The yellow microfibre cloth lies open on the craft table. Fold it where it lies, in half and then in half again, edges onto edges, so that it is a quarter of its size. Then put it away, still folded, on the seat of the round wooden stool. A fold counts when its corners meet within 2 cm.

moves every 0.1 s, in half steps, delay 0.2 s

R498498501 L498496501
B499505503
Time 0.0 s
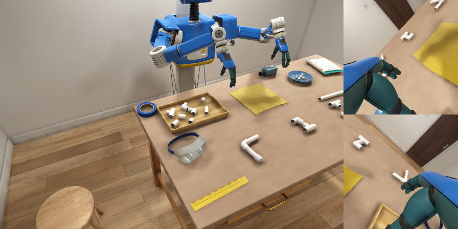C539 R562659510500600500531500405096t515488623i521606624m504606625e475638539 L655670576500600500469500595096t515512623i521394624m504394625e660664670

B495517510
B491532519
B487544525
B485551529
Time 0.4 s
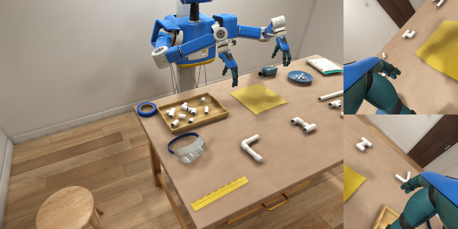C539 R567659512501600501533500406096t515488623i521606624m504606625e480638540 L658669580501600501467500594096t515512623i521394624m504394625e663664673

B486549529
R499496503 B488540524
B492526516
B497510507
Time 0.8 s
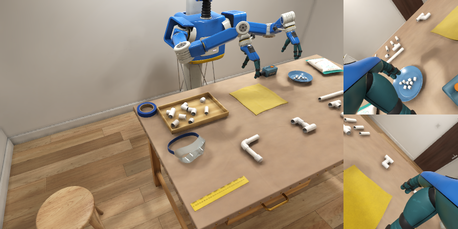C539 R600658531499600500541500409096t515488623i521606624m504606625e507638549 L685671606499600500459500591096t515512623i521394624m504394625e678664697

hold
hold
hold
hold
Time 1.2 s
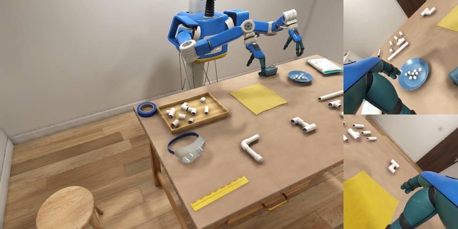C539 R604659534500600500542500409096t515488623i521606624m504606625e514638553 L688670611500600500458500591096t515512623i521394624m504394625e683663704

hold
hold
hold
hold
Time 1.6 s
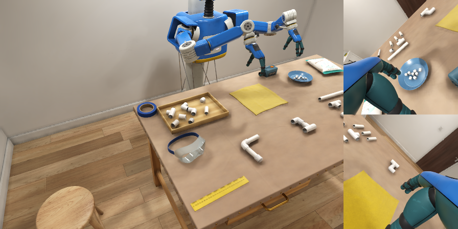C539 R605659535500600500543500410096t515488623i521606624m504606625e515638553 L689670612500600500458500591096t515512623i521394624m504394625e683664705

hold
R497498499t500501500i500499500m500499500 L497496497t500499500i500501500m500501500
R497504491t500512501i500488501m500488500 L488500477t500489501i500512501m500512500
R495510480t500511501i500487501 L476502449i500513501
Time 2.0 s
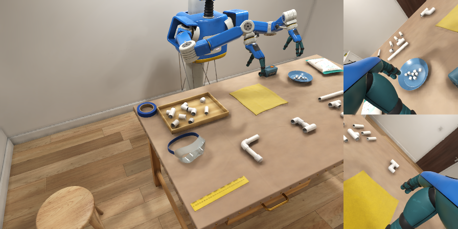C539 R605659534500600500542500409096t515488623i521606624m504606625e515638553 L688670611500600500458500591096t515512623i521394624m504394625e683664705

R494516470t500515501i500487501m500488500 L466504425t500485501i500513501m500512500
R494518464t500512500i500488500m500488500 L460504410t500487500i500512500m500512500
R494520464t500513500i500489500m500488500 L457506407t500487500i500512500m500512500
R496520463t500512500i500490500m500488500 L456506405t500488500i500510500m500512500
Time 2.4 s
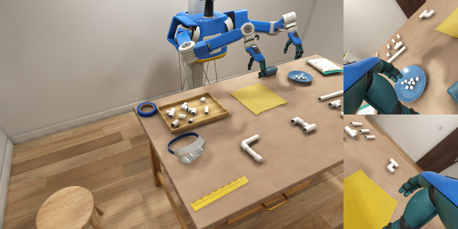C539 R604661530499600500542500409076t515502624i521591626m504593625e514639552 L684671599500600501458499591076t515499624i521409626m504407625e685661696

R496520463t500512500i500489500m500488500 L456506403t500488500i500511500m500512500
R494520464t500510500i500488500m500488500 L456506403t500490500i500512500m500512500
R494520464t500509500i500488500m500488500 L456506405t500491500i500512500m500512500
R494520464t500509500i500494500m500495500 L456506405t500491500i500506500m500505500
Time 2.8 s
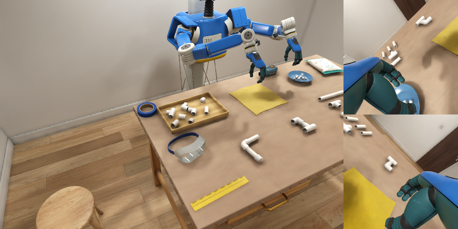C539 R604666522499600500543500409047t515516624i521577626m504578625e513641552 L675673579500600501457499590047t515484624i521423626m504422625e686661675

R495520466499498498500t500503500i500495500m500495500 L457508407t500497500i500504500m500505500
R495522466t500503500m500497500 L457510407t500497500m500503500
R494524464t500502499i500496499m500498499 L457510407t500498499i500504499m500502499
R494526464t501511498i500492498m500496499 L457514407t501490498i500508498m500504499
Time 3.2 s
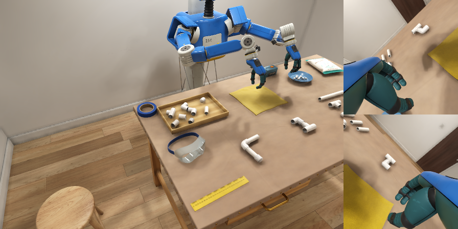C539 R603671514500600500543500410029t515524625i521568626m504569625e512643552 L666675559500600501457499590030t515476625i521432626m504431625e682663654

R494530464t500503499i500498499m500499499 L460518408t500497499i500502499m500501499
R494532464t500507498i500496499m500497499 L462522414t500492499i500504499m500503500
R495534468t499496501i500505501m500501501 L464528421t499503501i500496501m500499501
R497536473 L468532431i500496501
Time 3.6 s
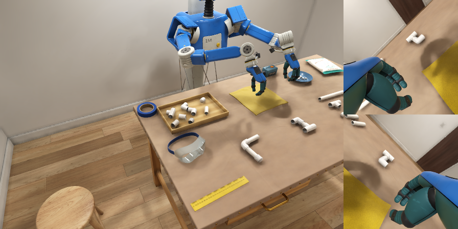C539 R602678506500600500543500410019t516530623i521562624m504566624e512646552 L658679539500600501457499590020t516470623i521437624m504434624e673663636

R499532479 L477528445
R499526484e511522502 L482522455
R497514492e505518502 L490514476
Re504508501 Lt500501500
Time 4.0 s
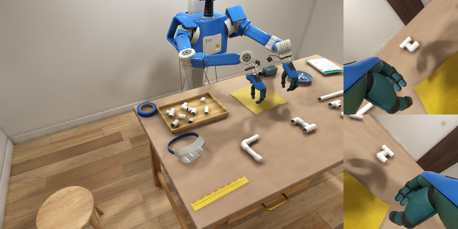C539 R602685500500600500543500410024t515527624i521567625m504567625e513649553 L652685525500600501457499590024t515472624i521433625m504433625e663662625

L499498503
hold
hold
L501496502500498500500
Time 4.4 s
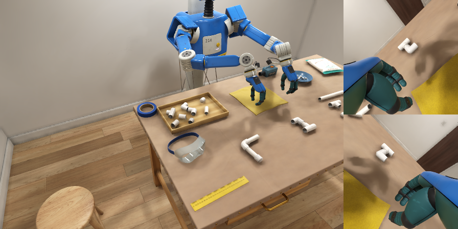C539 R602687499500600500543500410025t515527624i521567625m504567625e514651553 L651687523500600500457500590025t515473624i521433625m504433625e661663622

R499494503 L501496502
hold
hold
hold
R503500501 L498502501
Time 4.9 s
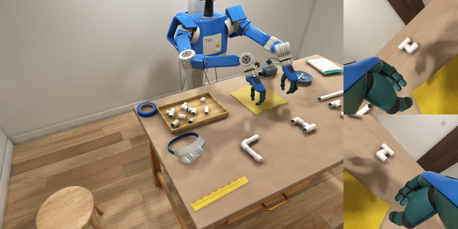C539 R602687499500600500543500410025t515527624i521567625m504567625e514651553 L651687522500600500457500590025t515473624i521433625m504433625e661663622

R513520494 L497522491
R521542488 L495542480
R519554487 L497552480
R514550491 L497550486
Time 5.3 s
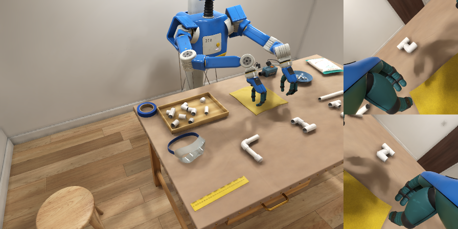C539 R603690498500600500543500410025t515527624i521567625m504567625e515651553 L650690521500600500457500590025t515473624i521433625m504433625e660663622

R506542498 L499542496
R501530502 L498532501
R499518503 L499520503
R499508503 L499508503
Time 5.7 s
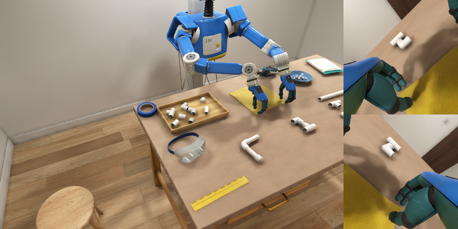C539 R606700496500600500543500410025t515527624i521567625m504567625e519656554 L650700518500600500457500590025t515473624i521433625m504433625e657667621

R499502503
L499504503
Lt501501501
Rt501499500
Rt501505500i500496500m500495500 Lt501496501i500505500m500505500
R500502500 Lt501495500
Rt500504500i500495500m500494500 Lt501494500i500505500m500505500
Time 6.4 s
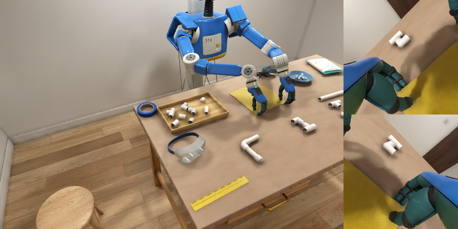C539 R606702497500600500543500410024t515527624i521567625m504567625e519657554 L650702518500600500457500590025t515473624i521433625m504433625e657669621

Rt500504500i500495500m500494500 Lt501493500i500505500m500505500
R500504500t500504500i500495500m500494500 Li500505500m500505500
Rt500505500i500495500m500494500 Lt501498499i500505500m500505500
Rt500506500i500495500m500494500 Li500505500m500506500
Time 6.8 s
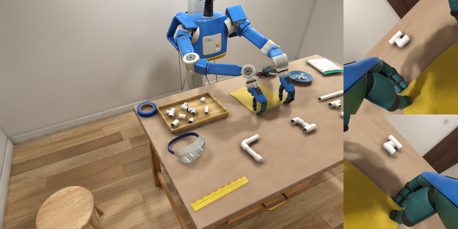C539 R606702497500600500543500410016t515530624i521562625m504562626e519657555 L650702519500600500457500590017t514470625i521439625m504438626e657669621

Rt500506500i500495500m500494500 Li500505500m500506500
R499506498t500503499i500494500m500494499 Li500506500m500506500
Ri500494500m500493499 Li500506500m500506500
Ri500494499m500493499 Li500507499m500506500
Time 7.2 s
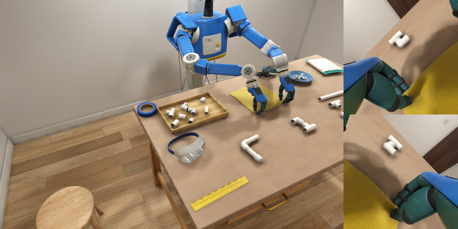C539 R606702497500600500543500410009t515532625i521556626m504556626e519657555 L650702519500600500457500590011t514470625i521444626m504445626e656669621

Ri500493498 L500506500t501496499i500503499m500502499
R498504501t501508498m500499499 Lt501489498i499507498m500503498
Rt502514496i499493497m500498498 Lt502483496i499509496m500504497
Rt502520494i498490495m500497497 Lt502480494i499509496m500505497
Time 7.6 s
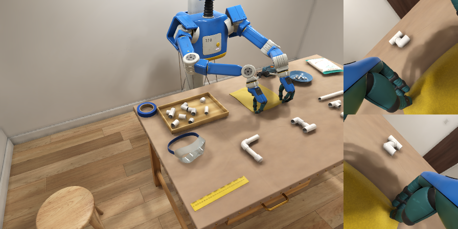C539 R606702497500600500543500410004t514531625i522551626m504549626e519657555 L650702518500600500457500590005t514471625i521451625m504450626e656669621

Ri498490495
R499504498i499490496m501496498
hold
Lm501505498
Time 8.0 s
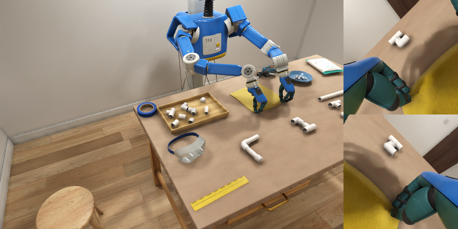C539 R606702497500600500543500410000t514535624i520550625m504549624e519657555 L650702518500600500457500590000t515466624i521452625m504451624e656669621

hold
Rt502517494
R498500501 L501500502
R492480513497500499500 L494480515497500499500
R486454528495500498500 L488454532495500498500
R478432548492498496500 L480432551490498497500
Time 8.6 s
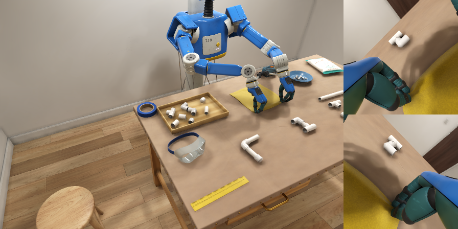C539 R606702497500600500543500410000t514535624i522550625m505549624e519657554 L650702519500600500457500590000t515466624i521452625m504452625e656669621

R472424565488498496500 L472426567487498494500
R467434575485500493500 L467436577485500493500
R464450580482500491500e439500502 L463450583484500491500
R462476585482500491500 L461476590482500491500
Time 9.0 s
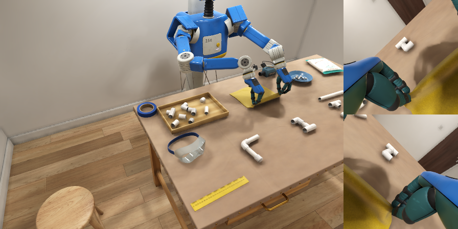C539 R602691505503600494544493410000t514537624i522550625m505547623e509653553 L646691527503600494456507590000t515466624i521452625m504452625e663669627

R461500590480500490500 L460500592480500490500
R463524587480500490500 L461524590480500490500e522540564
R467540577482500491500 L466540578482500491500e515540561
R473548562488500496500 L471548563489500493500e507538551
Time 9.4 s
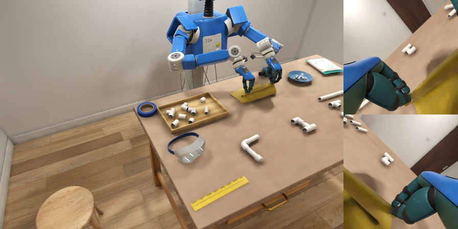C539 R595685522510597480543478412000t514538623i522550625m505547623e496655554 L639685545510597479457523587000t515466624i521452625m504452625e670675639

R479546550495500498500 L477546550495500498500e501532540
R485540537497500499500 L483542538497500499500t502484495
R490532525497500499500 L488532525
R494518515 L493518515
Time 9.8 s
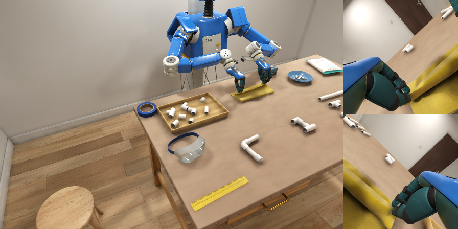C539 R589694536514595471542467415000t514538623i522550625m505547623e489662557 L633694558514594470459533585000t515466624i521452625m504451625e672683651

Li498510496
Lt502484495
hold
hold
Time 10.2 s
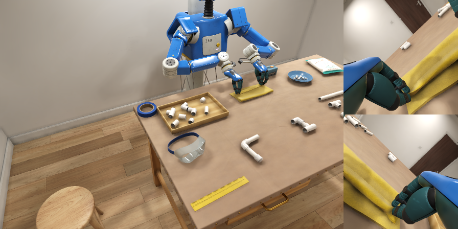C539 R588699539515594469541466416000t513538623i522550625m505547623e488665558 L631699562514594469459534585000t515465624i521452625m504451625e672685654

Lt502483495i500511496
L501496502m500506497
hold
Lt502483494m501507497
Lt502483494
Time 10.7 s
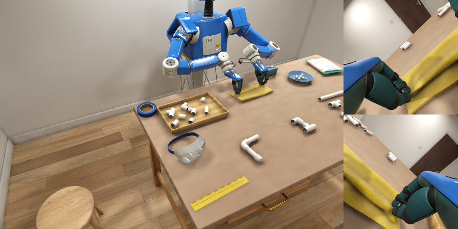C539 R588699539515594470541466416000t513538623i522550625m505547623e488665558 L631699562514594470459534585000t515465624i523453624m504451625e672685654

hold
hold
Rt503512496i498492496m500501500 L501496502t502485495i497507497m500505497
R499496503t502502499i499502499m499510501 L501494502t501495498i498497500m499495499
Rt502490501i499514500m499515502 Lt500507500i499483502m499486500
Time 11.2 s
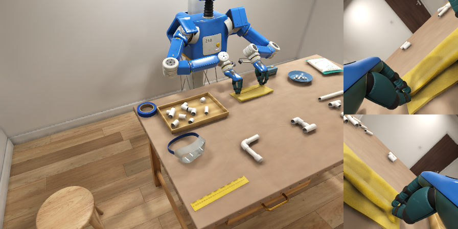C539 R588699539515594470541466416000t513538623i522550625m505547623e488665558 L631699562514594470459534585000t515465624i523454624m505451626e672685654

R498494501t502486501i500518501m500518502 L499494503t500511500i500483500m500484500
R498494501t502485501i500518500m500515501 Lt501514500i499478500m500483500
R498494505t500488501i500509500 L498494505t500508500i499488499m500490500
R489494523t500492500i500502499 L489494523t500503500i499494500
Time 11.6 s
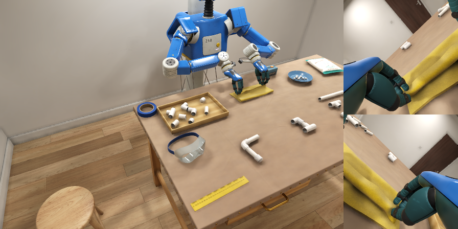C539 R588698539515594470541466415013t515532624i521561626m504560625e488665558 L631698562514594470459534585013t515469624i522442626m504440625e672685654

R480490539i500499500 L478490539499502498500
R474468541503494501500t499500500 L470472540501514497500t500499500
R474442530506488504500t500503500 L465452527506526498500i500501500
R475422509507482508500 L465438504509540497500e519452483
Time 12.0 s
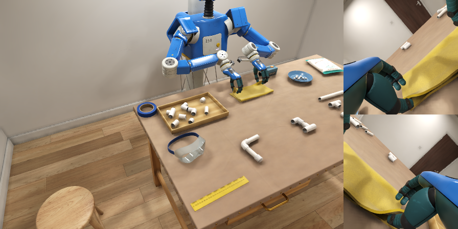C539 R586698543515594470541466416034t515521624i521570625m504569625e486664558 L629697566515594469459534585032t515477624i521430625m504430625e672686655

R477414493510478509500t500503500 L463434485513550495500e520442472
R468420486512478511500 L460444471514552497500e512448468
R455430486510480509500 L458458466512552498500
R443444488509480507500e433450532 L456472460511552496500
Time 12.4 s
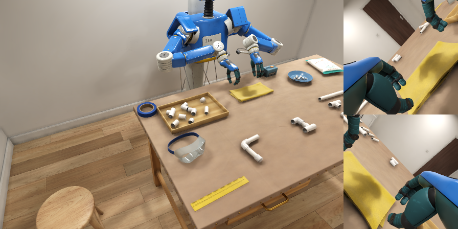C539 R580681545513597477555474420031t515524624i521569625m504569625e476649559 L620685567509596473489528595030t515476624i521431625m504430625e676675650

R435450489509480507500 L453480455511554496500
R428456489511482509500 L449488450512554498500
R426456488510482509500 L448490448512554498500
R428456489509480507500 L451492449511554496500
